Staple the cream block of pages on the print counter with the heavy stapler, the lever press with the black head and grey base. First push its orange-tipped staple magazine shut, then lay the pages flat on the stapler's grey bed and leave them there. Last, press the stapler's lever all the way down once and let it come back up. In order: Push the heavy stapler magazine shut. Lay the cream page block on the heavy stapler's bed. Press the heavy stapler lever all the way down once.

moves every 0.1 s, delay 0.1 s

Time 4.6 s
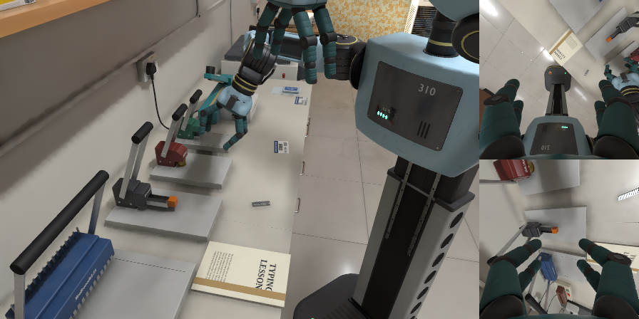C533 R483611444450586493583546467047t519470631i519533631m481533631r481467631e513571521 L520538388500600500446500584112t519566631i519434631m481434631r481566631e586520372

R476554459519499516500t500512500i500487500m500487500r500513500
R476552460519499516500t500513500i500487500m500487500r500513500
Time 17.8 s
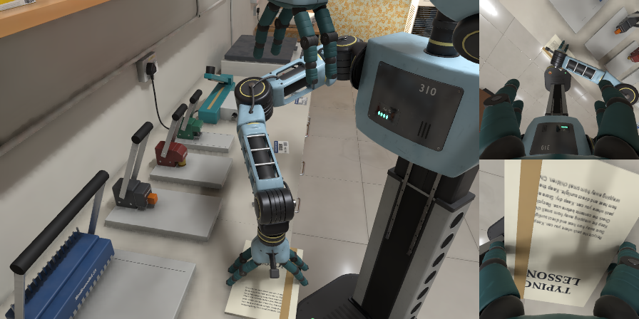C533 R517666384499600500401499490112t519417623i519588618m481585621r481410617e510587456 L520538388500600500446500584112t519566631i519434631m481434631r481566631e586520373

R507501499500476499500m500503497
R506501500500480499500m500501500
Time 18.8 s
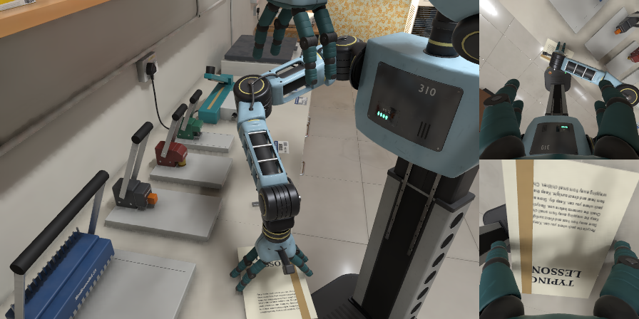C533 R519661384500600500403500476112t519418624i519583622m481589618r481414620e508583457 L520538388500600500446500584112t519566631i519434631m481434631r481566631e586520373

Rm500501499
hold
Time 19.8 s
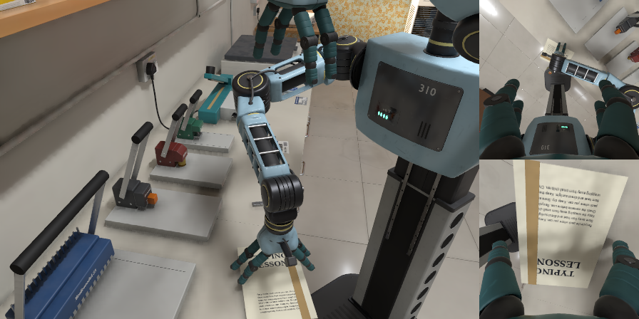C533 R519658385499600499403499476112t519419624i519582623m481590618r481414620e508582458 L520538388500600500446500584112t519566631i519434631m481434631r481566631e586520373

hold
hold
Re502511502
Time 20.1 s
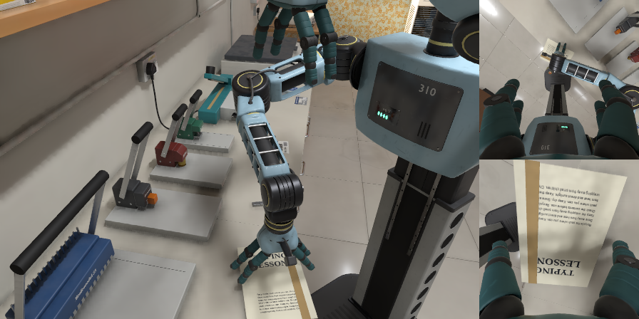C533 R519658384499600500403499476112t519419624i519582623m481590618r481414620e508582458 L520538388500600500446500584112t519566631i519434631m481434631r481566631e586520373

Rt500504502i500489506m500492506r500512507e503518503
R502499500500501501500t500522507i500472508m500464514r500532511
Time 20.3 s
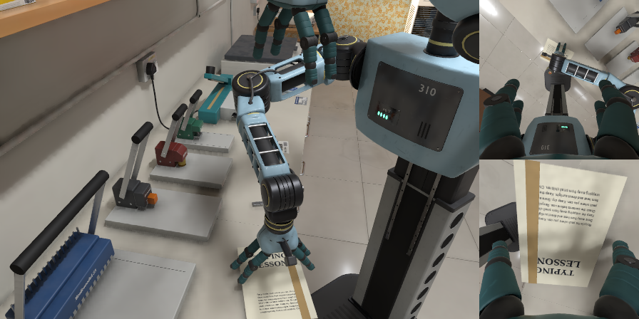C533 R520658384499600500403499476112t519419624i519582623m481590618r481414620e508585458 L520538388500600500446500584112t519566631i519434631m481434631r481566631e586520372

R504498499499502503500t499526506m500465513
R508495497498505509500
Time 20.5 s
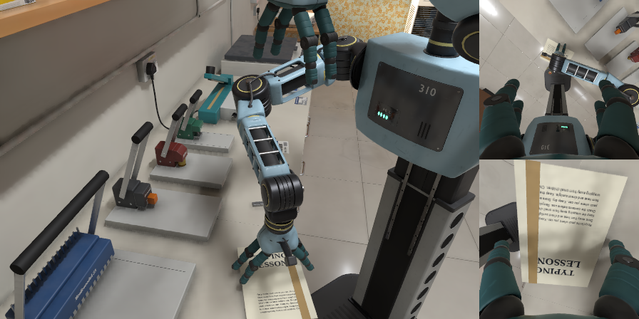C533 R520658384499600500403499477112t519431630i519567629m481574627r481430628e509586459 L520538388500600500446500584112t519566631i519434631m481434631r481566631e586520373

R513492495497508515500t500513500i500486500m500485501r500515501
R517492495497509519500t500505500i500494500m500489500r500506500
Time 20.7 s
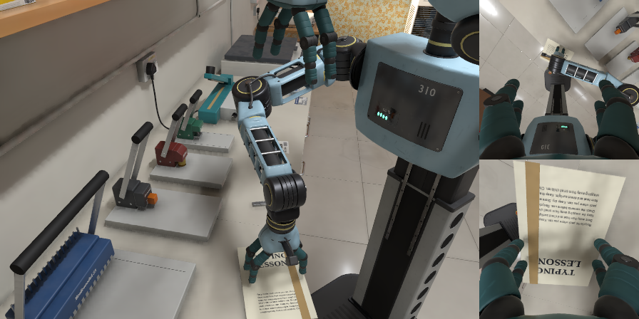C533 R521657384494600499402494479095t518445631i519556631m481557631r481444631e509586458 L520538388500600500446500584112t519566631i519434631m481434631r481566631e586520373

R520493495497509521500t500505500i500495500m500495500r500505500
R522495496497506523500t500502500m500499500r500501500
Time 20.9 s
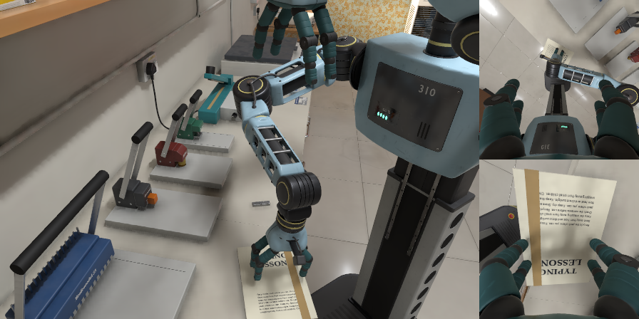C533 R523656383483599498403483485087t519448631i519551631m481551631r481449631e510585455 L520538388500600500446500584112t519566631i519434631m481434631r481566631e586520373

R524497498497503524500t500508501i500487501m500490501r500512501
R525500499497501525500t500502500i500497500m500497500r500503500
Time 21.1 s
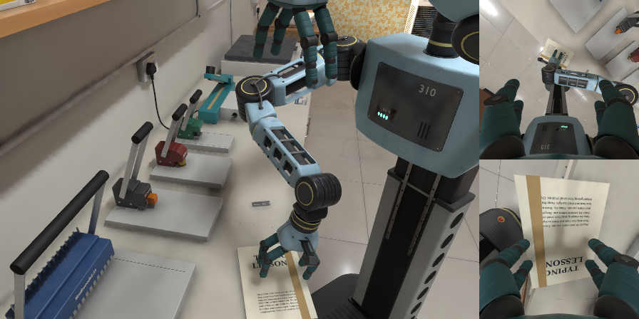C533 R526655382470595497405470489084t519450631i519550631m481550631r481449631e512584450 L520538388500600500446500584112t519566631i519434631m481434631r481566631e586520373

R526503499497500525500t500509500i500486500m500486500r500514500
R523507498497500525500t500499500i500504500m500502500r500497500
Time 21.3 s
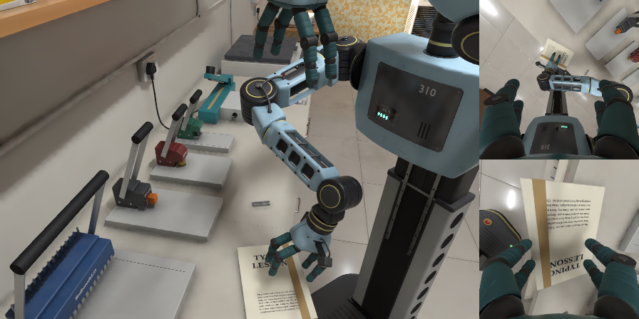C533 R530655382457590495410457490075t519454631i519544631m481545632r481455631e515584445 L520538388500600500446500584112t519566631i519434631m481434631r481566631e586520373

R518510498497500524500t500498500m500503500r500497500
R513513499498500524500
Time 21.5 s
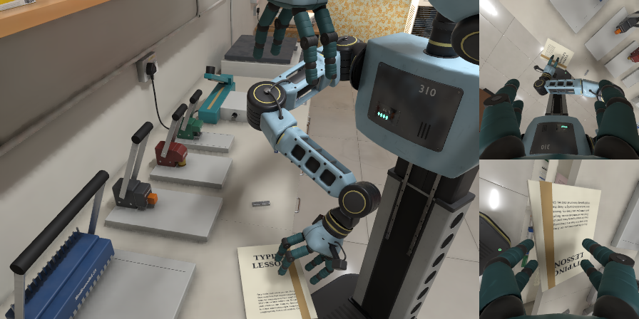C533 R533656382445583494417444491071t519456631i519542631m481543632r481457632e520585440 L520538388500600500446500584112t519566631i519434631m481434631r481566631e586520373

R509515499498500524500
R505516499498500525500
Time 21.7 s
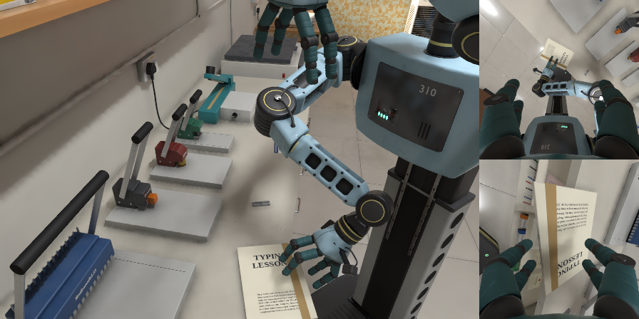C533 R535658381434575493426434492078t519453631i519547632m481547632r481453631e525588436 L520538387500600500446500584112t519566631i519434631m481434631r481566631e586520373

R501515499497500525500
R497514499497500525500e532521486
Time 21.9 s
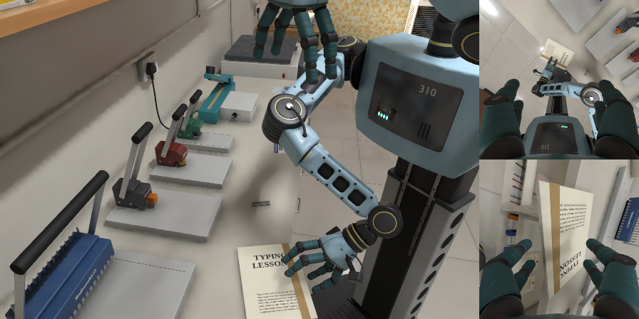C533 R535661381424564492436424493079t519452631i519548631m481547632r481453631e530590432 L520538387500600500446500584112t519566631i519434631m481434631r481566631e586520373

R495513499497499524500e530522490
R494510500498499520500e524521495
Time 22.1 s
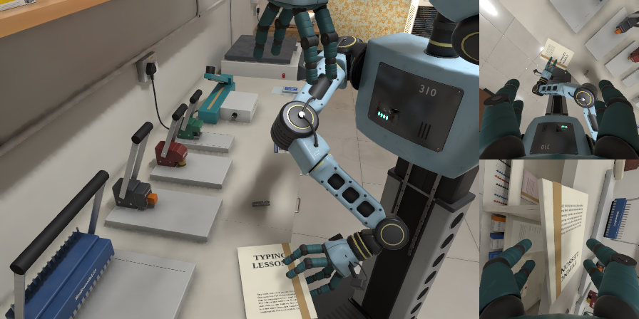C533 R534663381415553492448415494080t519452631i519548631m481547632r481453631e536594430 L520538387500600500446500584112t519566631i519434631m481434631r481566631e586520373

R495507500498499515500e518517497
R497504501499500509500e510512500
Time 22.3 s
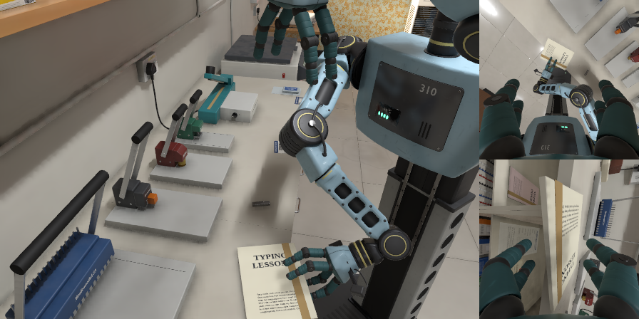C533 R533664381410542490458409495080t519452631i519548631m481547632r481453631e539597429 L520538387500600500446500584112t519566631i519434631m481434631r481566631e586520373

hold
hold
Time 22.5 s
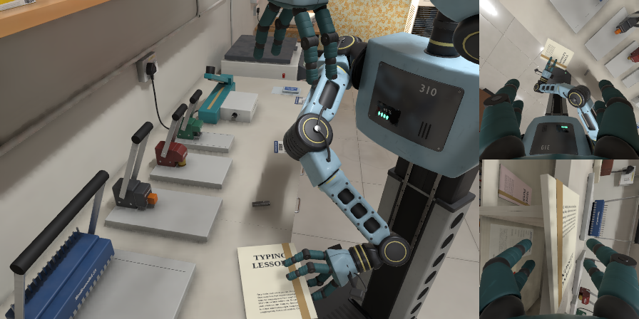C533 R533665380408538490463407496080t519452631i519548631m481547632r481453631e540599429 L520538387500600500446500584112t519566631i519434631m481434631r481566631e586520373

hold
hold
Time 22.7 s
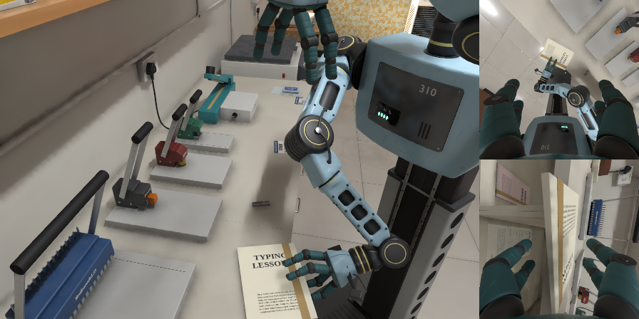C533 R532665381408537490463407496080t519452631i519548631m481547632r481453631e540599429 L520538387500600500446500584112t519566631i519434631m481434631r481566631e586520373

hold
Rt500508500i500493500m500493500r500507500
Rt500511500i500489500m500489500r500511500
Rt500511500r500511500
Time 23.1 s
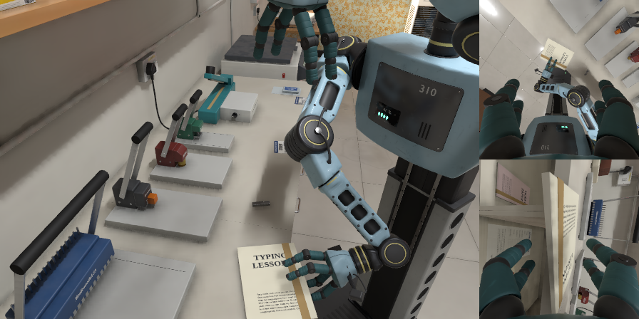C533 R532665381408537490463407496074t519456631i519546632m481545632r481455631e540599429 L520538387500600500446500584112t519566631i519434631m481434631r481566631e586520373

Rt500511500i500489500m500489500r500511500
Rt500512500i500489500m500489500r500512500
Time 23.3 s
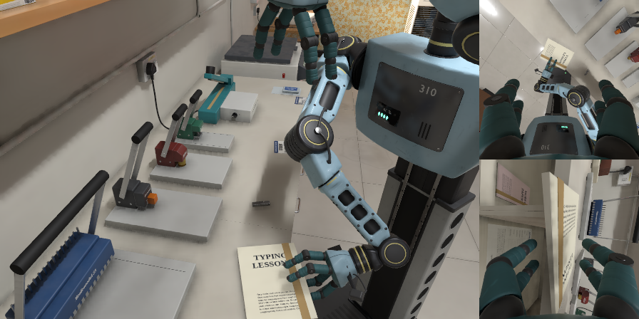C533 R532665381408537490463407496060t519463631i519539632m481538632r481462631e540599429 L520538387500600500446500584112t519566631i519434631m481434631r481566631e586520373

Rt500512500i500488500m500488500r500512500
Rt500513500i500488500m500487500r500512500
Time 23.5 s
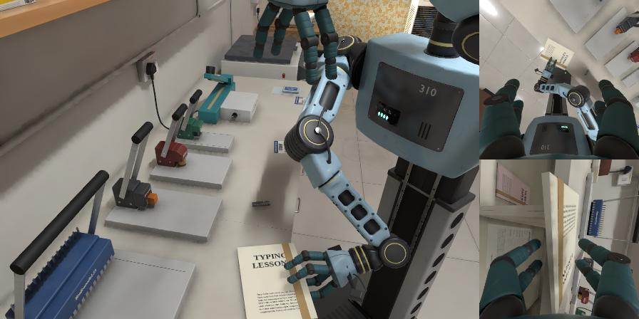C533 R532665381408537490463407496047t519470631i519533632m481532632r481468632e540599429 L520538387500600500446500584112t519566631i519434631m481434631r481566631e586520373

Rt500513499i500487499m500487499r500513499
Rt500513499i500487499m500486499r500513499
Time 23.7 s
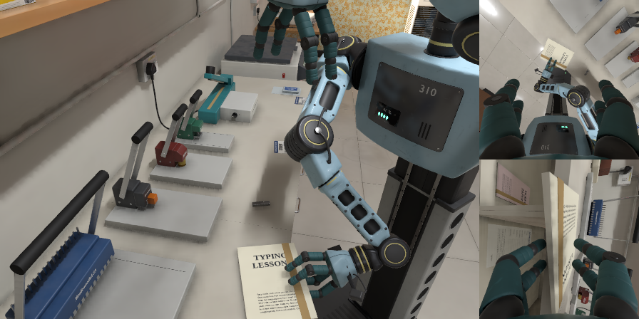C533 R532665381408537490463407496033t519477631i519526632m481525632r481475632e540599429 L520538387500600500446500584112t519566631i519434631m481434631r481566631e586520373

Rt500506500i500487500m500487500r500513500
Rt500505500i500492500m500495500r500505500
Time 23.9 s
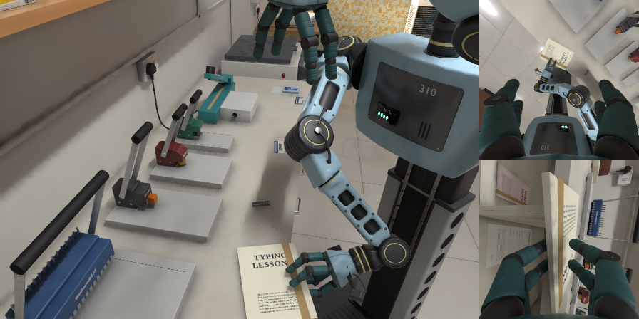C533 R532665381408537490463407496018t519485631i519519631m481518631r481482631e540599429 L520538387500600500446500584112t519566631i519434631m481434631r481566631e586520373

Rt500504500i500495500m500495500r500505500
Rt500502500i500497499m500497499r500503499
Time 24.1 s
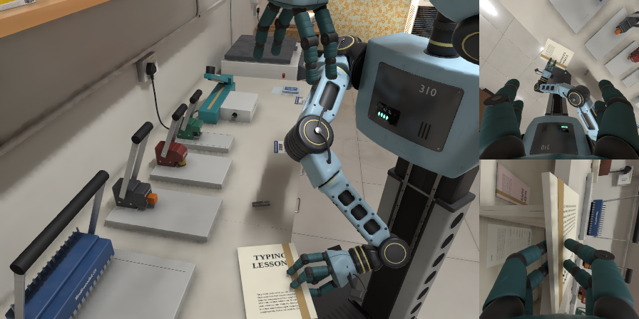C533 R532665381408537490463407496011t519487631i519513631m481513631r481486631e540599429 L520538387500600500446500584112t519566631i519434631m481434631r481566631e586520373

Rt500507497i500489495m500487495r500513495
Rt500513494i500480490m500479490r500521490
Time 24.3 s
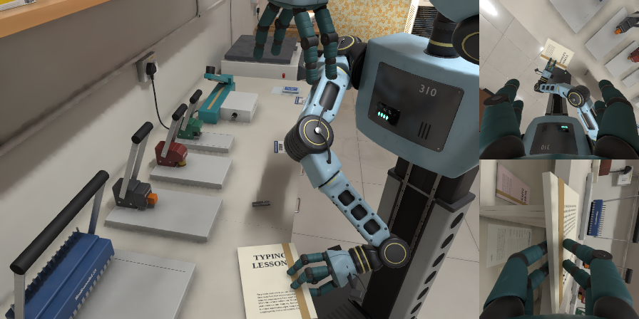C533 R532665381408537490463407496007t519488631i519511631m481511631r481488631e540599429 L520538387500600500446500584112t519566631i519434631m481434631r481566631e586520373

Rt500514493i500479489m500478489r500522489
R501498501i500482491m500481490r500520490
R501494501t500512494i500484492r500519490
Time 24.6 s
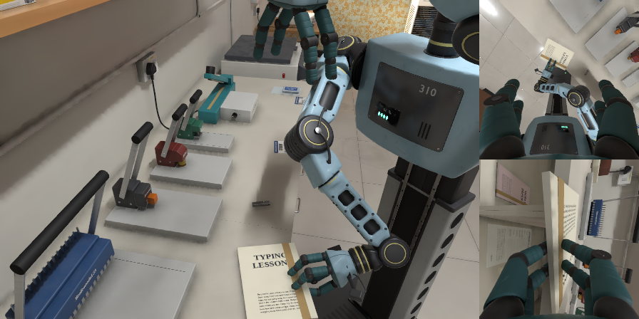C533 R532665381408537490463407496004t519490630i519509630m481509630r481490631e540599429 L520538387500600500446500584112t519566631i519434631m481434631r481566631e586520373

R501487501m500482491
R500476501t500511495
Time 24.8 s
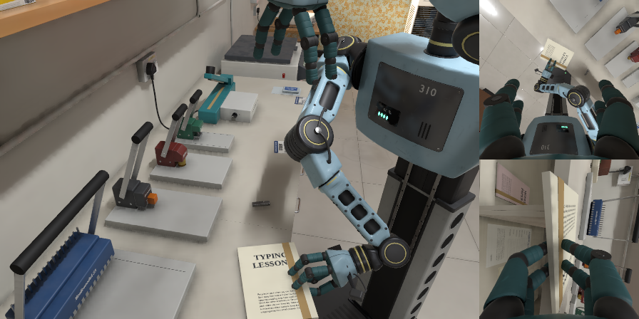C533 R533664381408537490463407496004t519490630i519509630m481509630r481490630e540598429 L520538387500600500446500584112t519566631i519434631m481434631r481566631e586520373

R499466501i500483492
R499458502t500512495i500482491m500481490r500519490
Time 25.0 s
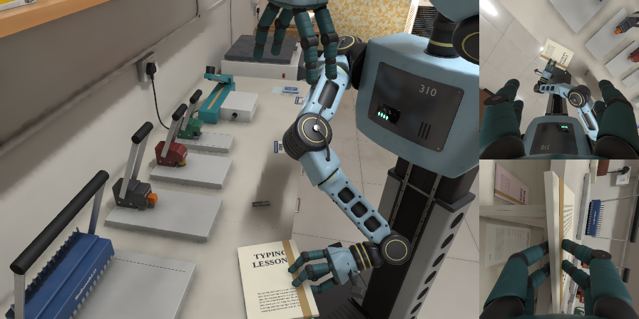C533 R532660381408537490463407496003t519490630i519510630m481510630r481490630e537595429 L520538387500600500446500584112t519566631i519434631m481434631r481566631e586520373

R497456504m500480489e483468498
R490456511500502501500t500510495i500480489m500479488e481459499
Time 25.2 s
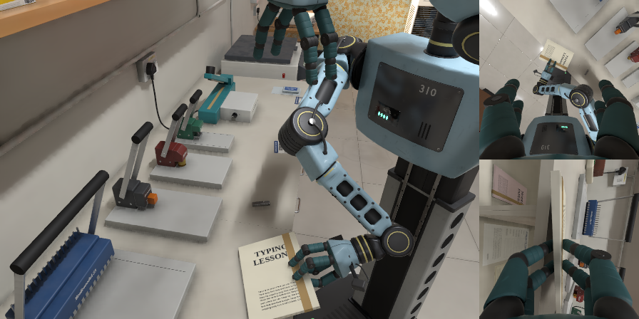C533 R532653381408538490462407496003t519492629i519510630m481510631r481492629e534590429 L520538387500600500446500584112t519566631i519434631m481434631r481566631e586520373

R481462521500504500500t500509496i500480489r500516492e478456503
R469473533500507500500e473463512
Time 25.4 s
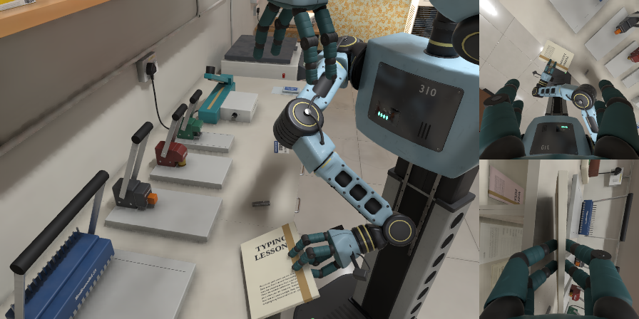C533 R531646383408538490462407496002t519492629i519511630m481510631r481492629e530583429 L520538387500600500446500584112t519566631i519434631m481434631r481566631e586520373

R459485543500510499500e470466519
R452494548500511499500e472466521
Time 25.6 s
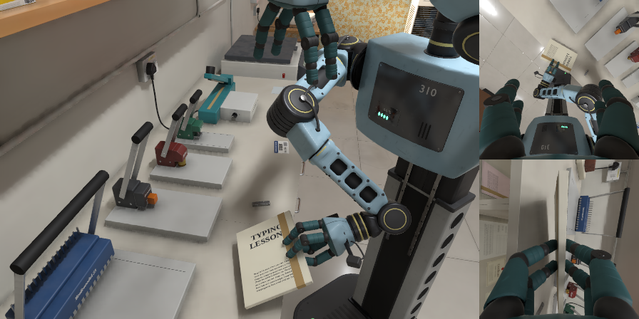C533 R525642388408538493462408497002t519492629i519511630m481510631r481492629e525577432 L520538387500600500446500584112t519566631i519434631m481434631r481566631e586520373

R449498549500512499500e473469524
R450499550500512499500
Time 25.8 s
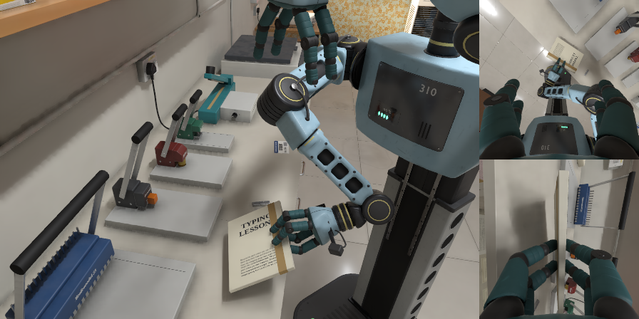C533 R517641396408539498461408500002t519492629i519511630m481510631r481492629e521571436 L520538387500600500446500584112t519566631i519434631m481434631r481566631e586520373

R452499551500512499500
R452499552500512499500
